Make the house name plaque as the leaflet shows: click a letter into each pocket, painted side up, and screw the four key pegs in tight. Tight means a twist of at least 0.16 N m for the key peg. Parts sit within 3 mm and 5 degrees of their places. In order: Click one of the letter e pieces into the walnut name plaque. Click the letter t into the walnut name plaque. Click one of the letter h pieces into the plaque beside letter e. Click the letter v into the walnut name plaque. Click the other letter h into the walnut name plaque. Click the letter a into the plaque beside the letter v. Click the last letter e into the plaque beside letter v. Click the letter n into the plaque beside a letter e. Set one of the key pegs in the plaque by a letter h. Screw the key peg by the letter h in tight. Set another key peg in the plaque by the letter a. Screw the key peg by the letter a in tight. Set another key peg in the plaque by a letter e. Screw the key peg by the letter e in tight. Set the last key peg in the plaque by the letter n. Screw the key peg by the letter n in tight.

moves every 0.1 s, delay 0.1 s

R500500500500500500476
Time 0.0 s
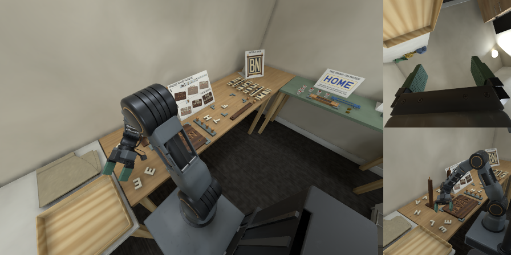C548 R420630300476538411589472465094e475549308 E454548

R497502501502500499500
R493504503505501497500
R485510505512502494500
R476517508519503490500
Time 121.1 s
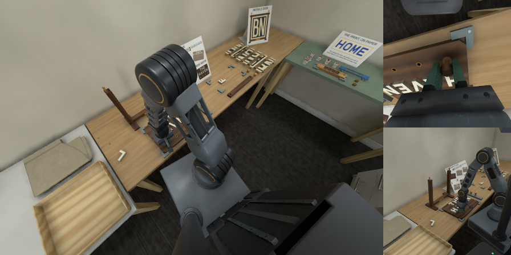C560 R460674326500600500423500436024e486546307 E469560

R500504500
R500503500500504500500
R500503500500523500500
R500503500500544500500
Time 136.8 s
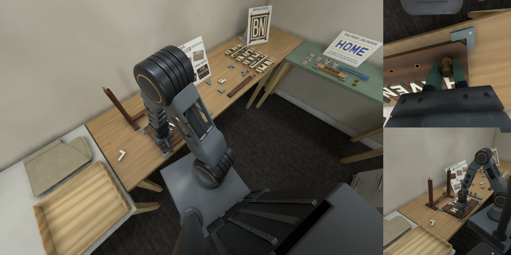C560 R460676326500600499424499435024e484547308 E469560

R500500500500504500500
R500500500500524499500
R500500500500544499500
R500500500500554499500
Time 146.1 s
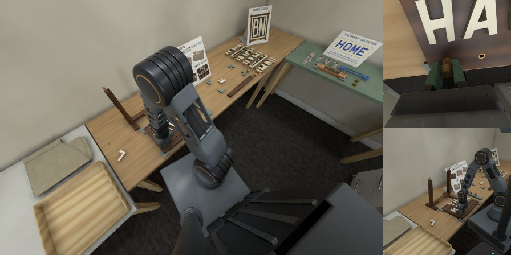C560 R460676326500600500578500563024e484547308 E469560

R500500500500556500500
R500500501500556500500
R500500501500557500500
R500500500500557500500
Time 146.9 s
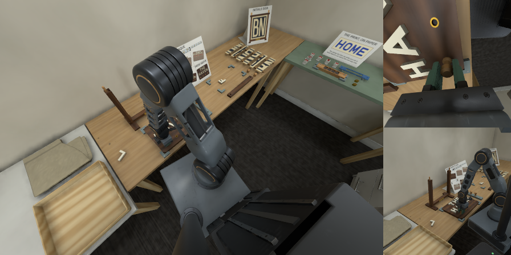C560 R460676326500600500545500411024e484547308 E469560

R500500500500557500500
R500500500500557500500
R500500500500552500515
R500500500499533500508
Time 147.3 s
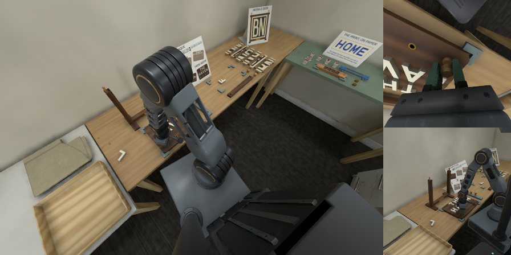C560 R460677326500600500466500406024e484547308 E469560

R500500500499512500500
hold
R500500500500500500500
hold
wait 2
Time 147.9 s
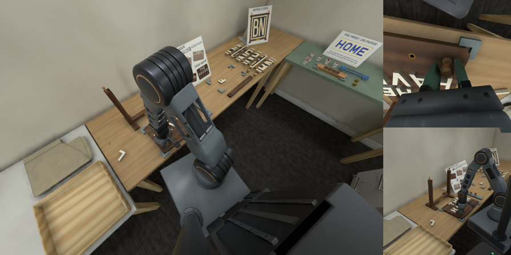C560 R460677326500600500456500410032e484548309 E469560

R500499500500477500500
R500499500500454500500
R500500500500444500500
R500500501500444500500
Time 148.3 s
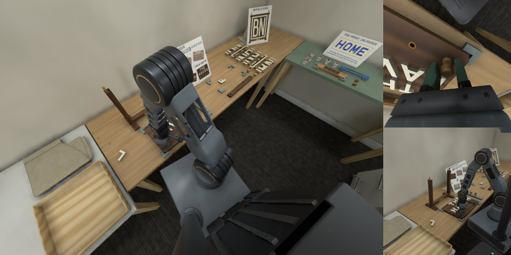C560 R460676326500600500508500400032e484547308 E469560

R500500500500444500500
R500500500500444501500
R500500500500444501500
R501500500500444500500
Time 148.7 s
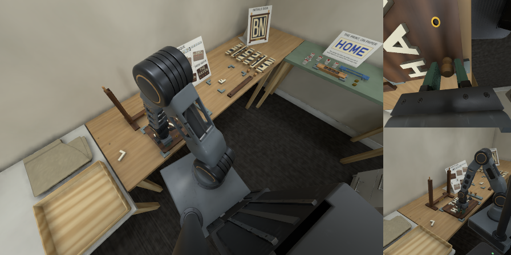C560 R460676326500600500579500439032e484547308 E469560

R501500500500444500500
R500500500499444500500
R500499500499444500500
R500500500500444500500
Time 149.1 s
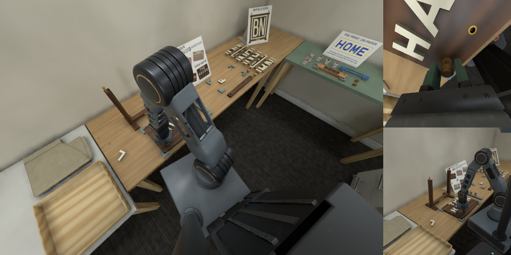C560 R460676326500600499598500518032e484547308 E469560

R500500500500444501500
R500500500500444500500
R500499500500444500500
R500500500500444500500
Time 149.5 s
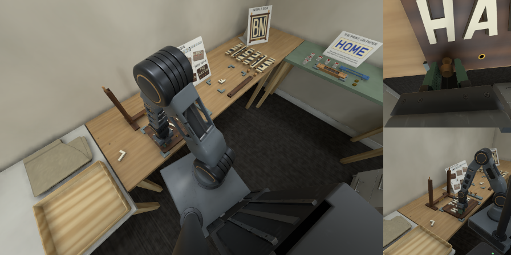C560 R460676326500600500553500585032e484547308 E469560

R500500501500443501500
R500500500500444501500
R500500500500444500500
R500500500500444500500
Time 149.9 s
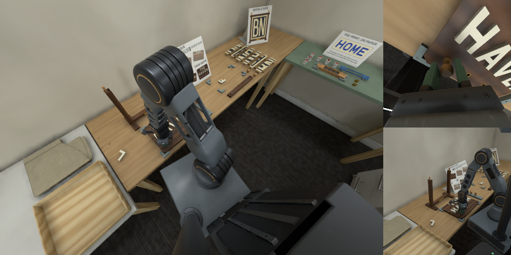C560 R460676326500600500483500599032e484547308 E469560

R500500500500444500500
R500499500500444500500
R500499500500444500500
R500500500500444501500
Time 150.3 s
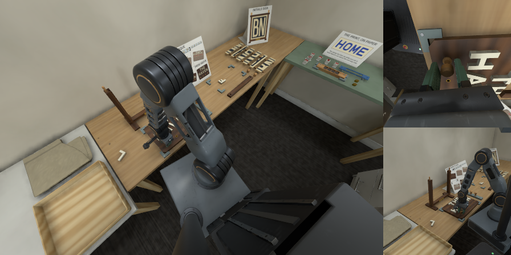C560 R460676326500600500416501554032e484547308 E469560

R500500500500444501500
R500500500500444500500
R500500500500443500500
R500500500500447500500
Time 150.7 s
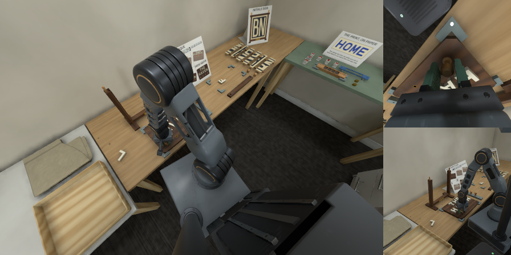C560 R460676326500600500407500464032e484547308 E469560

R500500500500467500500
R500500500500488500500
hold
R500500500500501500468
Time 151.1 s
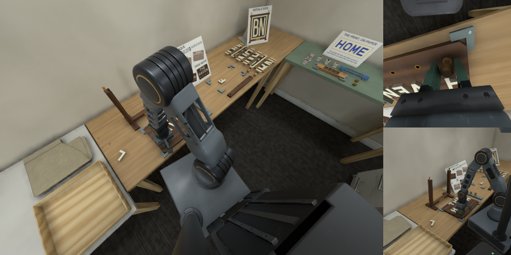C560 R460676326500600500422500438032e484547308 E469560

hold
hold
hold
hold
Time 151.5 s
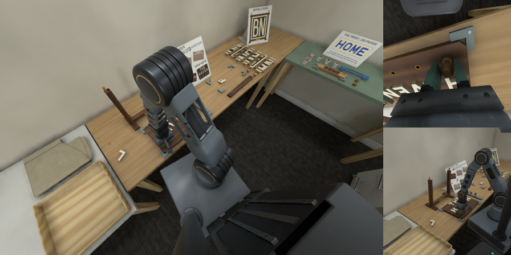C560 R460676326500600500421500438025e484547308 E469560

hold
R500500500500503500500
R500500500500522500500
R500500500500542500500
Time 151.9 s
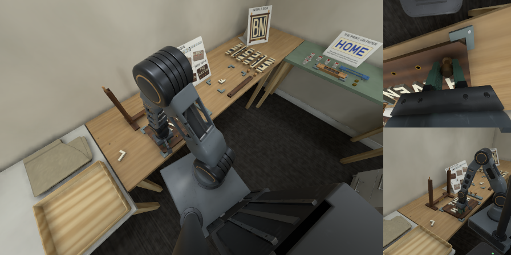C560 R460676326500600500418500443024e484547308 E469560

R500500500500552500500
R500500500500554500500
R500500500500554500500
R500500500500554500500
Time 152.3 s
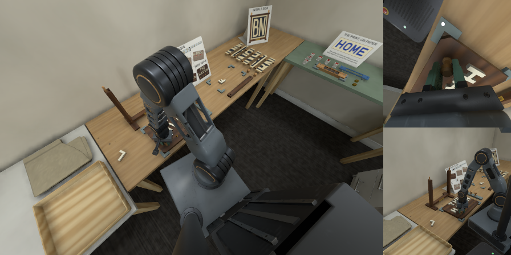C560 R460676326500600500401500515024e484547308 E469560

R500500500500554500500
R500500500500554499500
R500500500500554499500
R500500500500554500500
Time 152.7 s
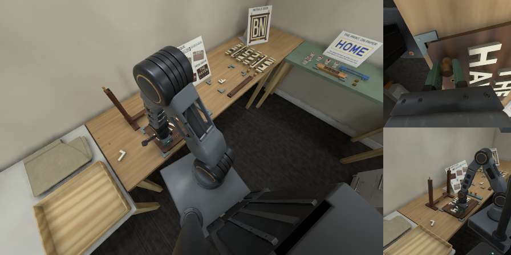C560 R460676326500600500442500581024e484547308 E469560

R500500500500555500500
R501500500500555500500
R500500500500555499500
R500500500499554499500
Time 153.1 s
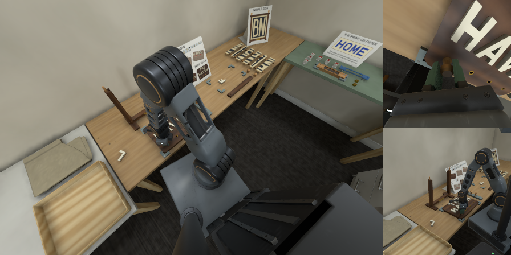C560 R460676326500600500526500596025e484547308 E469560

R500500500500549500500
R500500500500540500500
R500500501500524500500
hold
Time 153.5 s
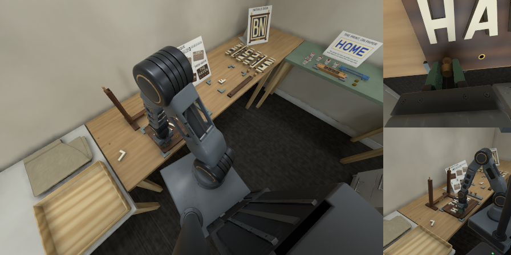C560 R460676326500600500572500569025e484547308 E469560

hold
hold
R500500500500501500515
R500500500500501500511
hold
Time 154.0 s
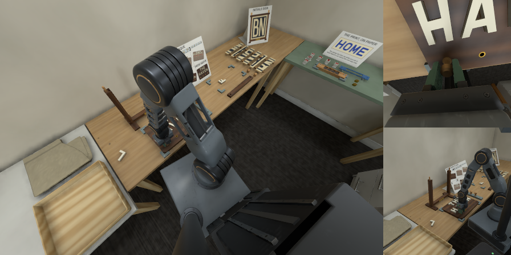C560 R460676326500600499574500567030e484547308 E469560

hold
R500497500
R500492500
R499483503503499503500
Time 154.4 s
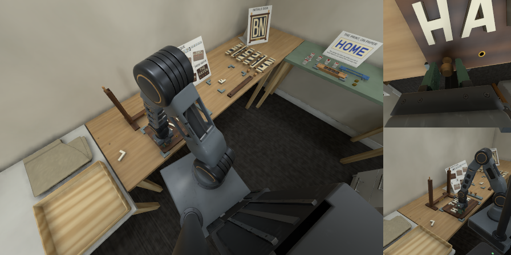C560 R460675326500600500575500566035e485546307 E469560

R498473508507497508500
R496469520512495513504
R494471535517494516500
R495477546519493514500
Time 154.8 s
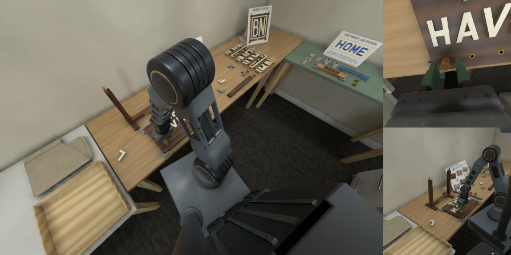C560 R458664333486598512571502571035e494541302 E469560

R499483550519493510500
R503487551518493506500
R509490551517493502500
R515493552515494498500
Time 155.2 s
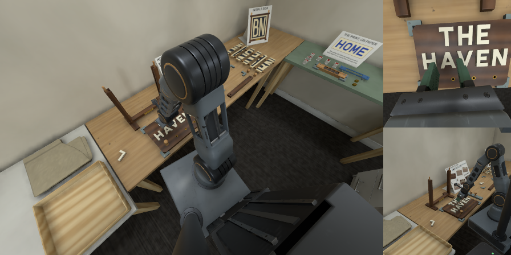C560 R459657356470588537562489577039e501539304 E469560

R520495552513495496500
R524497550511495493500
R529499546509495491500
R533500542506495490500
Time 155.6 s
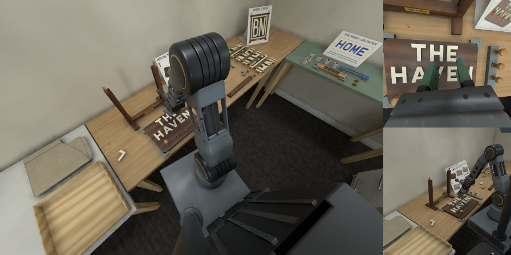C560 R467655374473583548556473579039e502541310 E469560

R537501538504495489500
R540502534502495488500
R543504529499495488500
R545506524495495487500
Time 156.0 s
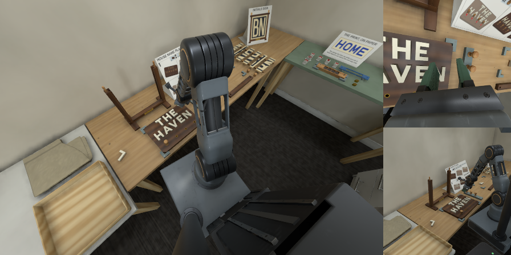C560 R484655391484585550542460581039e507544319 E469560

R548508521492495488500
R551511517486494489500
R553515511479492489500
R548520505476492491500
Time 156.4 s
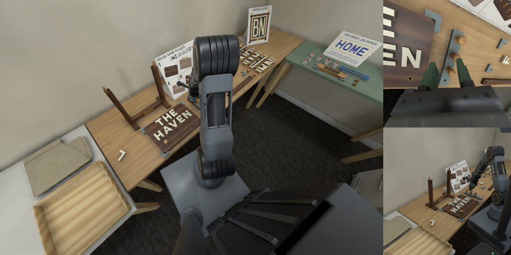C560 R505660398495595531528471592039e514549327 E469560

R537523501476493494500
R523522498480495497500
R511516498486497498500
R504509498492498499500
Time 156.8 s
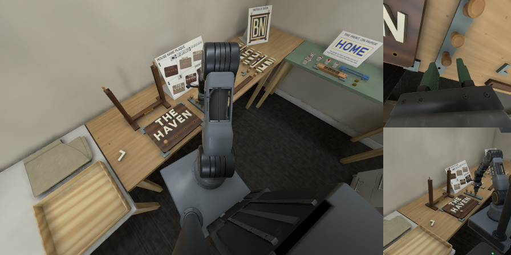C560 R516668398499600504519496598039e518556336 E469560

R501504499
hold
hold
hold
R500505500
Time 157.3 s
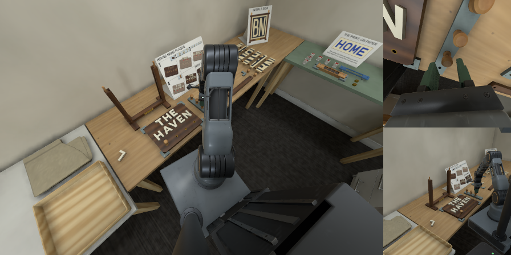C560 R517669398500600500518500598039e518559339 E469560

R500510500
R500512500
R500510500
R500509500
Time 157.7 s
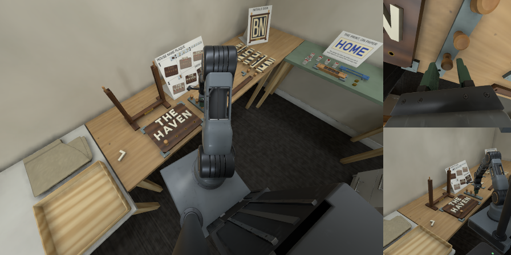C560 R517673398500600500518500598039e518562341 E469560

R500508500
R500506500
R500505500
hold
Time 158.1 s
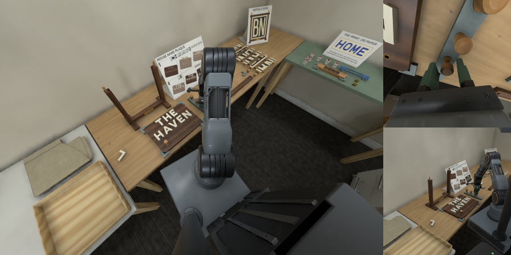C560 R517676398500600500518500598039e518563342 E469560

hold
R500499500500500500461
hold
hold
hold
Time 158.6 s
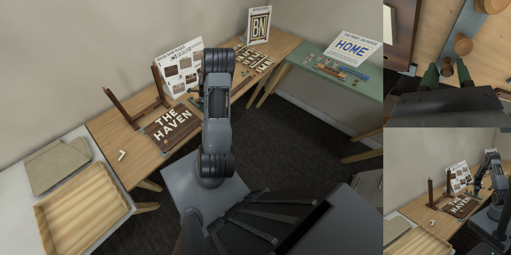C560 R517677398500600500518500598039e518563342 E469560

hold
hold
hold
hold
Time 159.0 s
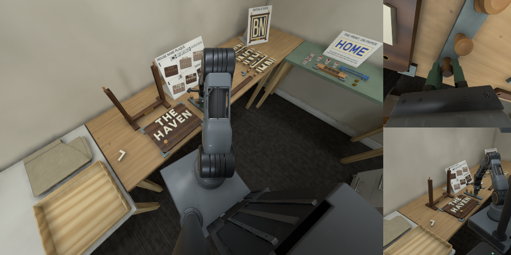C560 R517677398500600500518500598024e518563342 E469560

hold
R500496500
R500492500
R500487500
R500483500
R500479500
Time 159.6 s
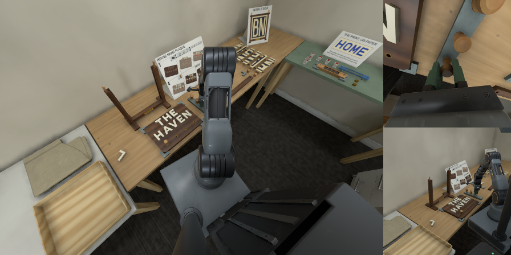C560 R517674398500600500518500598024e518561341 E469560

R500479500
R500486500
R500495500
hold
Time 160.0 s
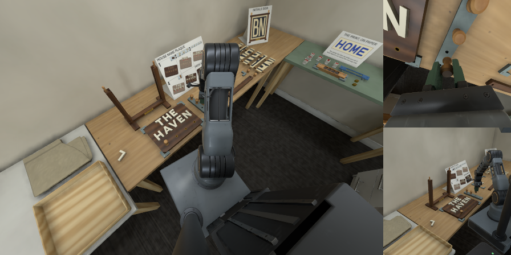C560 R517665398500600500518500598024e518557337 E469560

hold
R500496501503498500500
R499490501506494499500
R495481501510488499500
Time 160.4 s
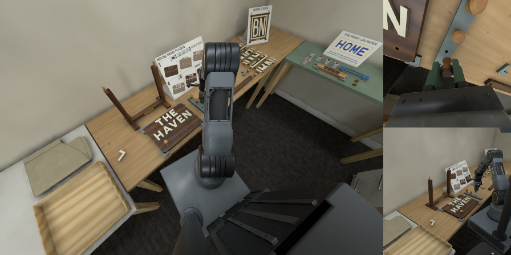C560 R517664398500600504514496599024e518555335 E469560

R490473501515483499500
R479469498518477498500
R468469493518472497500
R459475485516469495500
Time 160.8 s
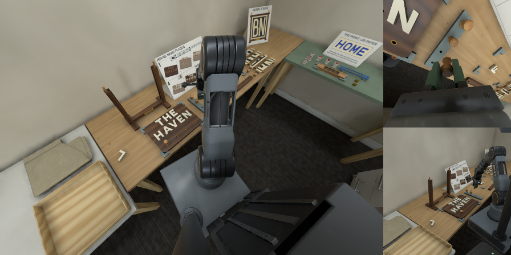C560 R508651397498596528481472594024e515545322 E469560

R455481477514467495500
R455488467510466494500
R458493460507466493500
R462498454504466492500
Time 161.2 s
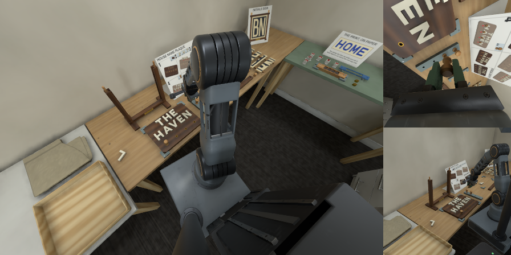C560 R490645384489591540437462568024e511539308 E469560

R466501449502465491500
R472505446500465491500
R477510444498465490500
R482517445496466489500
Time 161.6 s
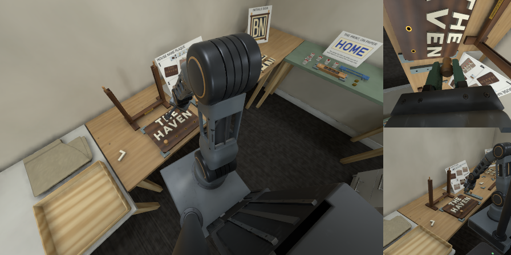C560 R477647362483592535407473526024e511536297 E469560

R487524448493467488500
R493533457490468487500
R497540467488469486500
R499540479487474487500
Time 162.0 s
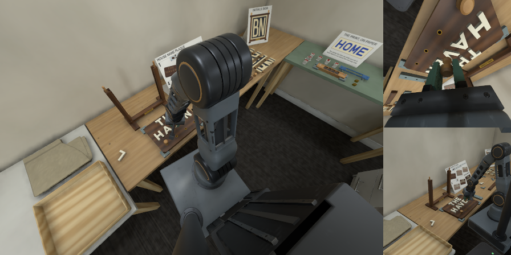C560 R474658345487597519402490486024e507537298 E469560

R501534488488479489500
R502524494491485492500
R501514497494491495500
R501506499497496498500
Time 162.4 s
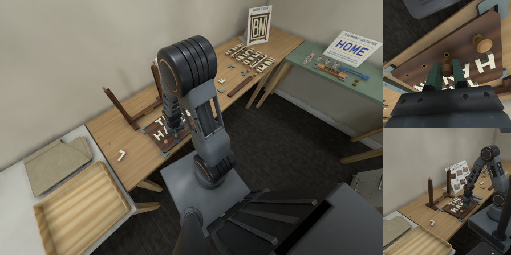C560 R474672339499600501409500459024e495544312 E469560

hold
hold
hold
R500502500501501500500
